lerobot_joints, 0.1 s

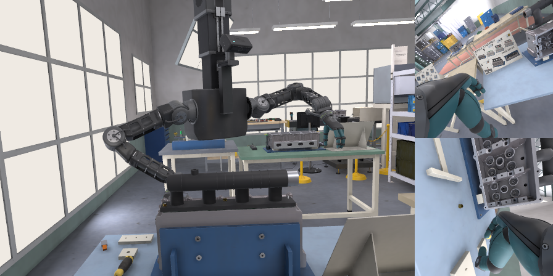R joints -22 75 -43 129 -21 -86 76, 256 -447 67, -8 -64 -76, 98 -18 4, 12, tips 18 28 107, 17 66 108, 7 43 74, -10 40 66. L joints 35 109 -41 130 83 -42 26, 431 398 349, 0 -1 -100, -99 17 0, 80, tips 15 1 124, 23 -95 125, 6 -95 126, -10 -40 66. Torso joints 404. Base. Camera 1405 -761 583, -89 44 -12, 45 89 -5
{"right_j1.pos": -22.2, "right_j2.pos": 75.2, "right_j3.pos": -42.9, "right_j4.pos": 128.9, "right_j5.pos": -20.9, "right_j6.pos": -86.3, "right_j7.pos": 75.7, "right_grip.pos": 12, "right_thumb_x.pos": 17.7, "right_thumb_y.pos": 28.1, "right_thumb_z.pos": 106.6, "right_index_x.pos": 17.5, "right_index_y.pos": 66.0, "right_index_z.pos": 108.2, "right_middle_x.pos": 6.7, "right_middle_y.pos": 43.2, "right_middle_z.pos": 74.0, "right_ring_x.pos": -10.2, "right_ring_y.pos": 39.7, "right_ring_z.pos": 66.1, "left_j1.pos": 34.6, "left_j2.pos": 108.5, "left_j3.pos": -41.1, "left_j4.pos": 129.9, "left_j5.pos": 83.3, "left_j6.pos": -41.5, "left_j7.pos": 26.0, "left_grip.pos": 84, "left_thumb_x.pos": 15.0, "left_thumb_y.pos": 0.8, "left_thumb_z.pos": 124.3, "left_index_x.pos": 23.4, "left_index_y.pos": -94.7, "left_index_z.pos": 125.1, "left_middle_x.pos": 6.2, "left_middle_y.pos": -94.6, "left_middle_z.pos": 125.6, "left_ring_x.pos": -9.8, "left_ring_y.pos": -40.1, "left_ring_z.pos": 66.1, "t1.pos": 404.4, "forward.pos": 0.0, "left.pos": 0.0, "turn_left.pos": 0.0}

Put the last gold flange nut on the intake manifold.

{"right_j1.pos": -22.2, "right_j2.pos": 75.4, "right_j3.pos": -42.9, "right_j4.pos": 128.9, "right_j5.pos": -20.9, "right_j6.pos": -86.2, "right_j7.pos": 76.0, "right_grip.pos": 12, "right_thumb_x.pos": 17.6, "right_thumb_y.pos": 27.8, "right_thumb_z.pos": 107.4, "right_index_x.pos": 17.5, "right_index_y.pos": 66.0, "right_index_z.pos": 108.1, "right_middle_x.pos": 6.7, "right_middle_y.pos": 43.3, "right_middle_z.pos": 73.3, "right_ring_x.pos": -10.1, "right_ring_y.pos": 39.7, "right_ring_z.pos": 66.2, "left_j1.pos": 34.6, "left_j2.pos": 108.4, "left_j3.pos": -41.0, "left_j4.pos": 129.9, "left_j5.pos": 83.2, "left_j6.pos": -41.8, "left_j7.pos": 26.1, "left_grip.pos": 84, "left_thumb_x.pos": 15.0, "left_thumb_y.pos": 1.1, "left_thumb_z.pos": 124.3, "left_index_x.pos": 23.4, "left_index_y.pos": -95.2, "left_index_z.pos": 125.4, "left_middle_x.pos": 6.2, "left_middle_y.pos": -95.1, "left_middle_z.pos": 125.5, "left_ring_x.pos": -9.7, "left_ring_y.pos": -40.0, "left_ring_z.pos": 66.1, "t1.pos": 404.4, "forward.pos": -9.8, "left.pos": 5.5, "turn_left.pos": 5.9}
